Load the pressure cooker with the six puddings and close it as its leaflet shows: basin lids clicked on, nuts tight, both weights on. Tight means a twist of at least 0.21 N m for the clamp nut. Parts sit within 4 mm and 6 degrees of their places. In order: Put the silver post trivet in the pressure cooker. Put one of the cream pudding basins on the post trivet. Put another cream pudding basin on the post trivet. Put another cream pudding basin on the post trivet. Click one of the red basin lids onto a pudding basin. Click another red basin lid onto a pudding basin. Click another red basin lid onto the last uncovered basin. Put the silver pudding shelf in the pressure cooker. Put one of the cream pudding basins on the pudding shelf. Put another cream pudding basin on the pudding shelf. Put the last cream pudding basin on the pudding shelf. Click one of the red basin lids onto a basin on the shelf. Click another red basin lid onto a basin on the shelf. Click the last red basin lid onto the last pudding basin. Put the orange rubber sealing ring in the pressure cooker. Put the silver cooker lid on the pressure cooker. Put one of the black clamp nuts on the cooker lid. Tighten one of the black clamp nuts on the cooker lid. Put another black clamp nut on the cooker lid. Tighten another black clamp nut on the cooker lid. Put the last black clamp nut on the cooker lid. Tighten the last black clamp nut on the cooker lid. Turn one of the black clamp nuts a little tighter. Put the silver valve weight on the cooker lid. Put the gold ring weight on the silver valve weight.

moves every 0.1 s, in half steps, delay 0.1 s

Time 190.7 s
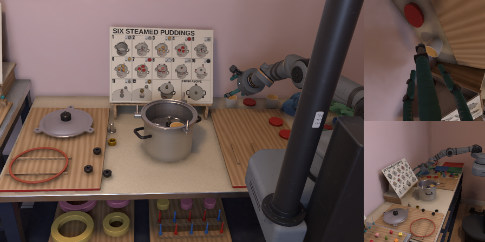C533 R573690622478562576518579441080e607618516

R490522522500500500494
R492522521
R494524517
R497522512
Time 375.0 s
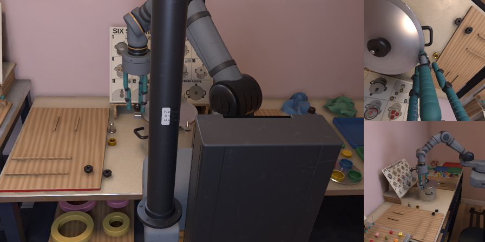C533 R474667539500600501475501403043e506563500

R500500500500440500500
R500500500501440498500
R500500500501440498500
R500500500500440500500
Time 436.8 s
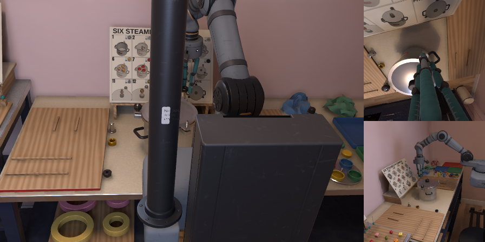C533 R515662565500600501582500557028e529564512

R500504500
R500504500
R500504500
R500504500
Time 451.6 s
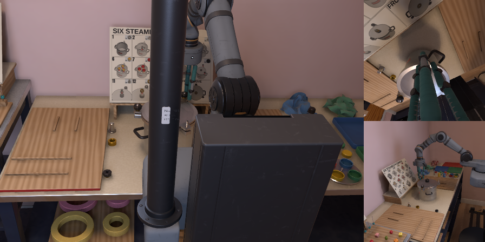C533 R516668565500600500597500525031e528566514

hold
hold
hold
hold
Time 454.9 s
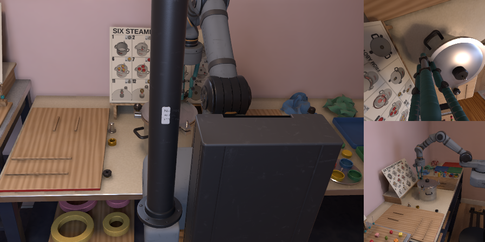C533 R516668565500600500547500411028e525565514

R500498500499578502500
R500498500500578500500
R500498500500578500500
R500498500500576500500
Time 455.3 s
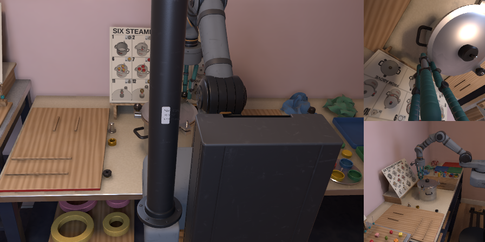C533 R516668565500600500488500401027e523565514

R500498500500576500500
R500498500499578502500
R500498500499578502500
R500498500500578500500
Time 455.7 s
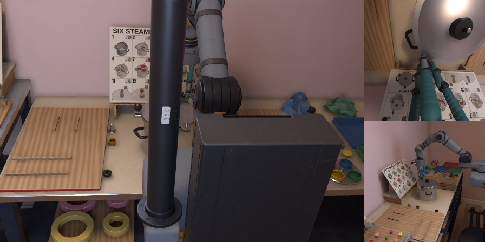C533 R516668565500600500435500424027e522565514

R500498500500578500500
R500498500500566500500
R500498500500534500500
hold
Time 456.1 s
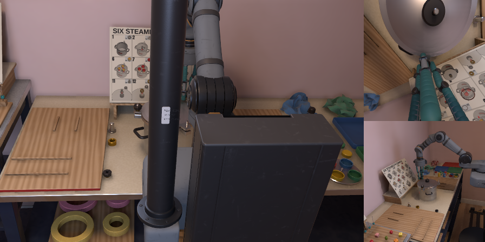C533 R516668565500600500404500471027e520565513

hold
R500500500500500500515
hold
hold
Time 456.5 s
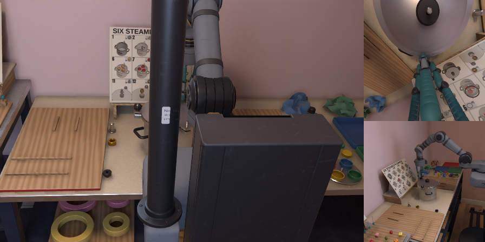C533 R516668565500600501403500475028e520565513

hold
hold
hold
hold
hold
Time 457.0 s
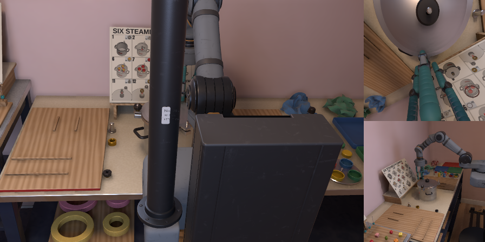C533 R516668565500600500403500475043e520565513

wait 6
R500500500500490500500
R500500500500466500500
R500500500500448500500
R500500500500440500500
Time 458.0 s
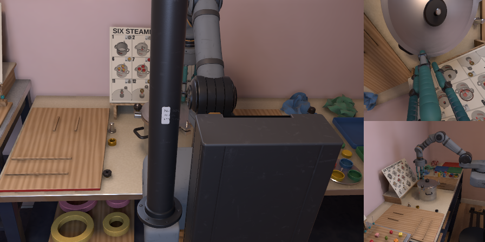C533 R516668565500600500409500459043e521565513

R500500500500440500500
R500500500500440500500
R500500500500440500500
R500500500500440500500
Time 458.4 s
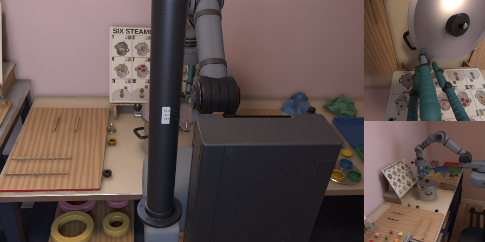C533 R516668565500600500437500422043e522565514

R500500500500440500500
R502500501500440500500
R500500500502440501500
R500500500502440501500
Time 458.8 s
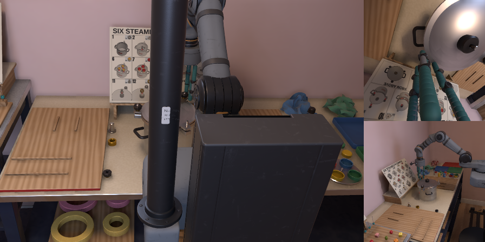C533 R516668565500600501479501402043e523565514

R500500500500440500500
R500500500500440500500
R500500500500440500500
R500500500500442500500
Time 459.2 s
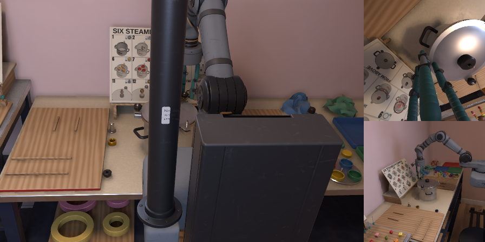C533 R516668565500600501525501403043e524565514

R500500500500442500500
R500500500500440500500
R499500502500440500500
R499500502500440500500
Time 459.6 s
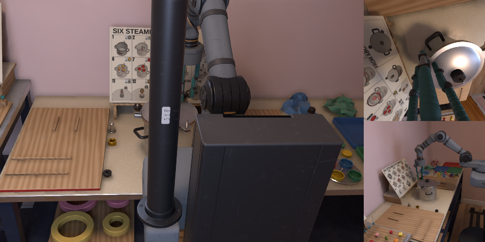C533 R516668565500600501566501425043e525565514

R500500500500440500500
R502500501500440500500
R500500500500440500500
R500500500500440500500
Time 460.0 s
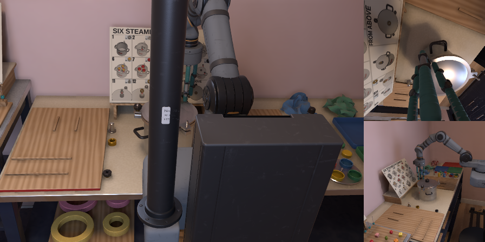C533 R516668565499600501593501462043e526565514

R500500500500440500500
R501500498498440499500
R501500498498440499500
R500500500500450500500
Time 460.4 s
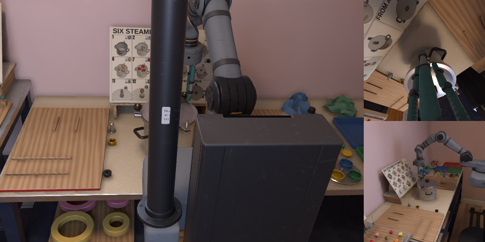C533 R516668565500600500600500508043e526566514

R500500500500474500500
hold
hold
hold
hold
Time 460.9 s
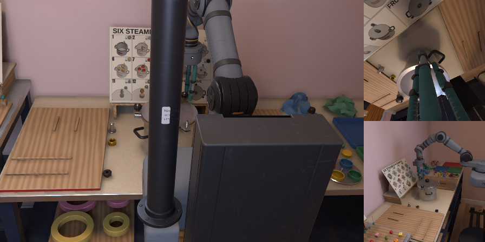C533 R516668565500600500597500525043e527566514

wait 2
R500500500500500500460
R502500501500500500460
R502500501500500500460
R500500500500500500462
hold
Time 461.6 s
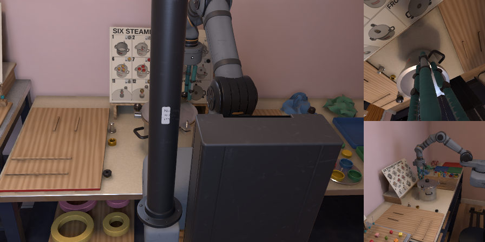C533 R516668565500600500597500525030e527566514

hold
hold
hold
hold
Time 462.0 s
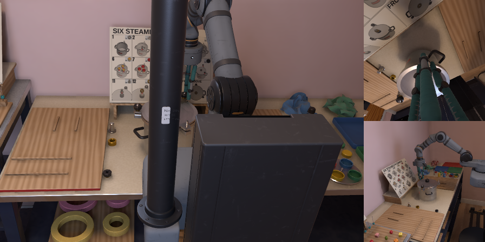C533 R516668565500600500597500525027e527566514

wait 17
R502500501500512500500
R502500501500544500500
R500498500500568500500
R500498500500576500500
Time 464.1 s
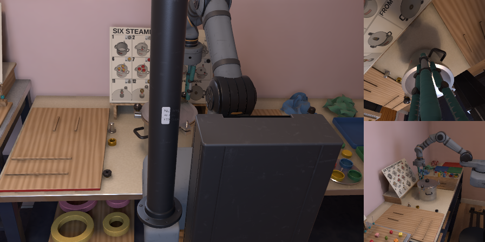C533 R516668565500600500600500503027e527566514

R500498500500578500500
R500498500500578500500
R500498500500578500500
R502498501500578500500
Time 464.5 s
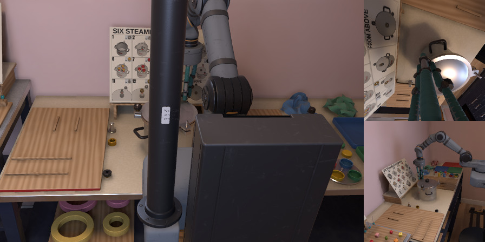C533 R516668565500600500584500446027e525566514

R500498500500578500500
R500498500500576500500
R500498500500576500500
R500498500500578500500
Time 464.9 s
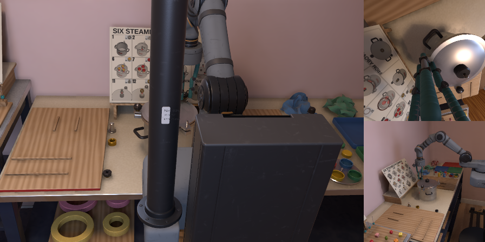C533 R516668565500600500540500408027e524565514

R500498500500578500500
R500498500500578500500
R500498500500578500500
R500498500500578500500
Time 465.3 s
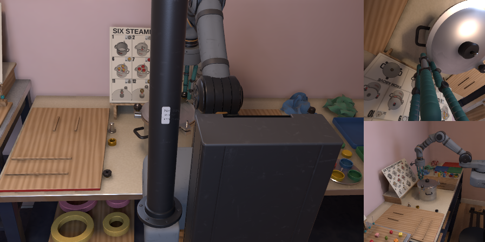C533 R516668565500600500481500402027e523565514

R500498500500576500500
R500498500500576500500
R500498500499578502500
R500498500499578502500
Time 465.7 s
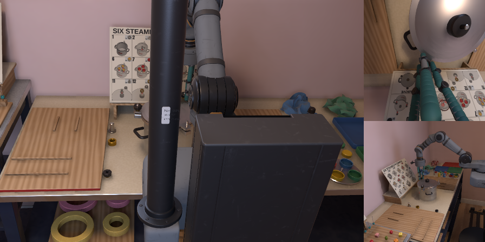C533 R516668565500600500429500429027e521565513

R500498500500578500500
R500498500500566500500
R500498500500534500500
hold
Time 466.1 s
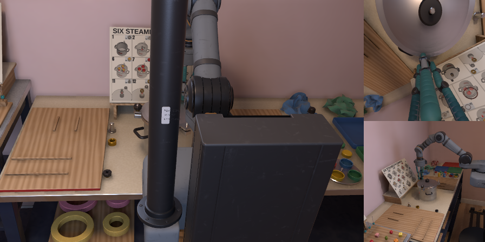C533 R516668565500600500403500474027e520566513

hold
R500500500500500500515
hold
hold
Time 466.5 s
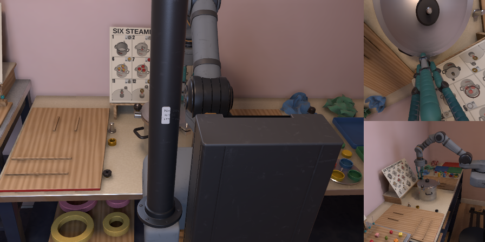C533 R516668565500600500403500475030e520566513

hold
hold
hold
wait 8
R500500500500490500500
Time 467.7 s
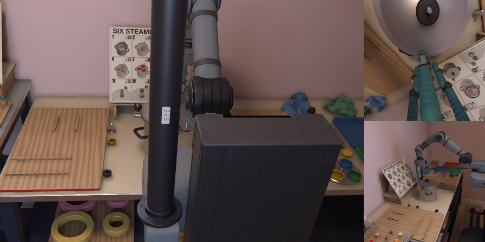C533 R516668565500600500403500475043e520566513

R500500500500466500500
R500500500500448500500
R500500500500442500500
R500500500500440500500
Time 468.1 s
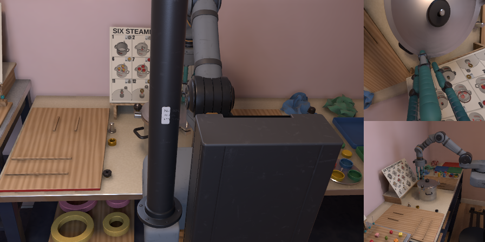C533 R516668565500600500411500454043e520566513

R502500501500440500500
R500500500500440500500
R501500498500440500500
R501500498500440500500
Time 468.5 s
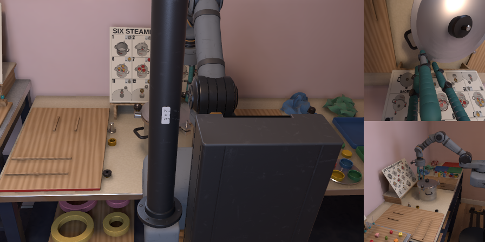C533 R516668565500600500442500419043e521566514

R500500500500440500500
R499500502500440500500
R497500501500440500500
R500500500500440500500
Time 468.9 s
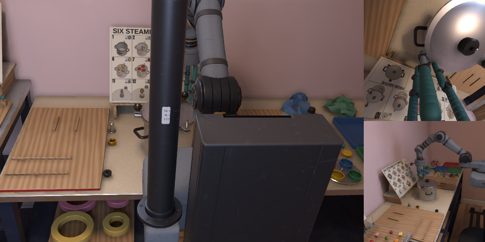C533 R516668565500600501485501401043e522565514

R500500500499440502500
R500500500499440502500
R500500500500440500500
R500500500502440501500
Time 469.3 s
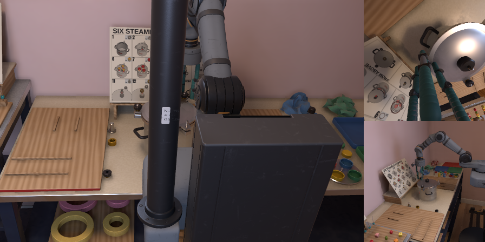C533 R516668565500600500531500405043e523565514

R500500500502440501500
R503500499500440500500
R503500499500440500500
R500500500500442500500
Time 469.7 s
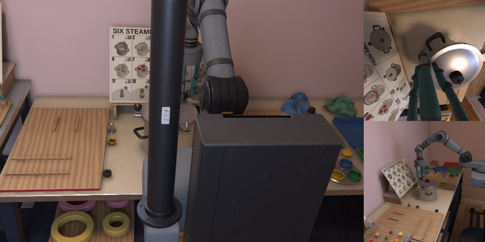C533 R516668565499600501570501429043e524565514

R500500500500440500500
R500500500500440500500
R500500500500440500500
R499500502500440500500
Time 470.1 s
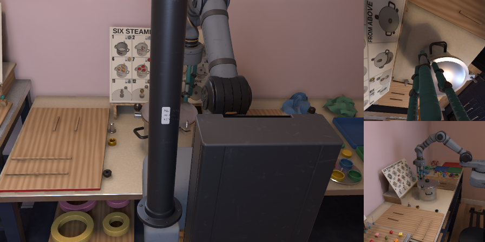C533 R516668565499600501595501468043e525565514

R499500502500440500500
R500500500500440500500
R500500500500450500500
R500500500500474500500
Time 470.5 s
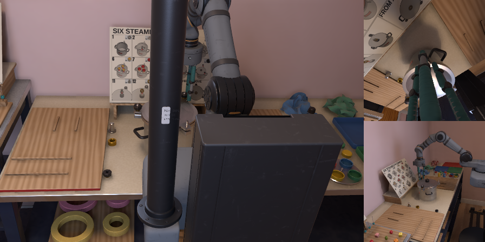C533 R515668565499600500599501514043e526566514

hold
hold
hold
hold
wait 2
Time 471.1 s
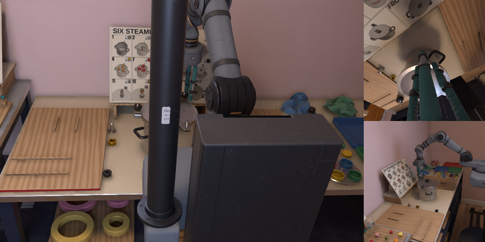C533 R515668565499600500597501525043e526566514

R500500500500500500460
R500500500500500500460
R500500500500500500460
R500500500500500500463
hold
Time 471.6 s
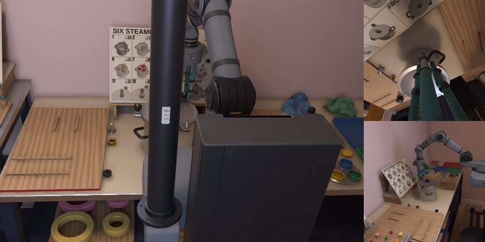C533 R516668565499600500597501525029e526566514

R500500500
hold
hold
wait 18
R500500500500512500500
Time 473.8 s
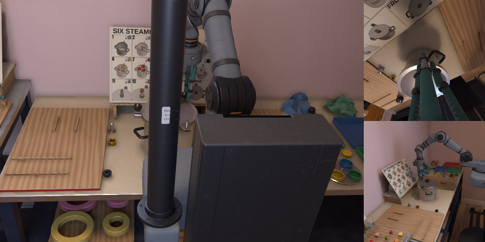C533 R516668565499600500597501525027e526566514

R500500500500544500500
R500500500500568500500
R500500500500576500500
R500500500499578502500
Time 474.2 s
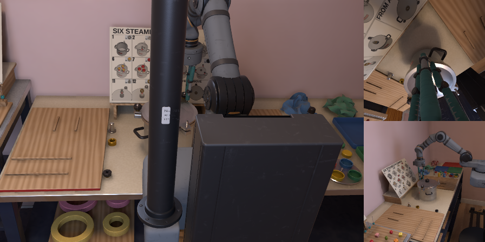C533 R516668565499600500600501496027e526566514

R500500500499578502500
R500500500500578500500
R500500500500578500500
R500500500499576502500
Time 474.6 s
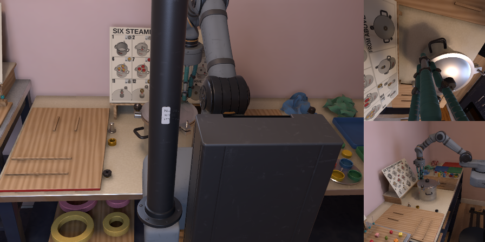C533 R516668565500600501580501440027e524565514

R500500500499576502500
R500500500500578500500
R500500500500578500500
R500500500500578500500
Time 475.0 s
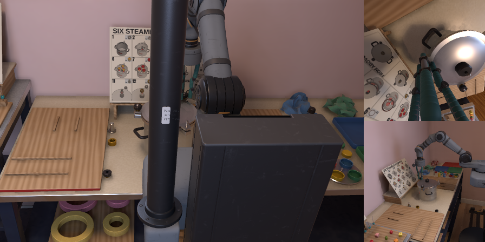C533 R516668565500600501533501405027e523565514

R500500500499578502500
R500500500499578502500
R500500500500578500500
R500500500500576500500
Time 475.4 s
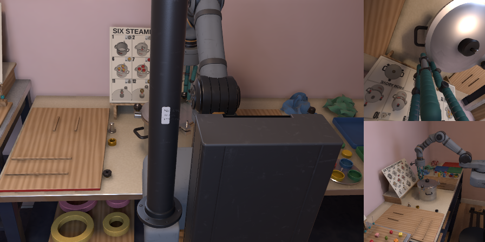C533 R516668565500600501473501404027e522565514

R500500500500576500500
R500500500499578502500
R500500500499578502500
R500500500500578500500
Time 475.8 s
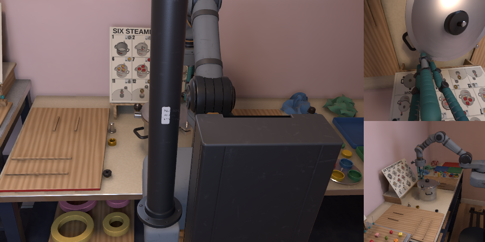C533 R516668565500600501424500435027e520566513

R500500500500566500500
R500498500500534500500
hold
hold
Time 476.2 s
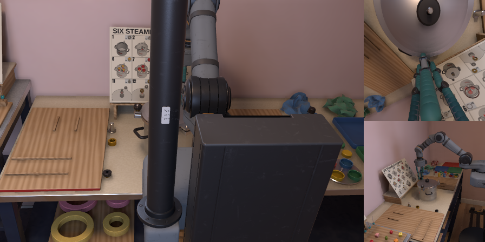C533 R516668565500600501403500475027e519566513

R500500500500500500515
hold
hold
hold
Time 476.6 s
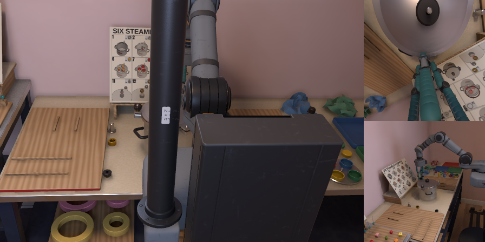C533 R516668565500600501403500475035e519566513

hold
hold
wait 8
R500500500500490500500
R500500500500466500500
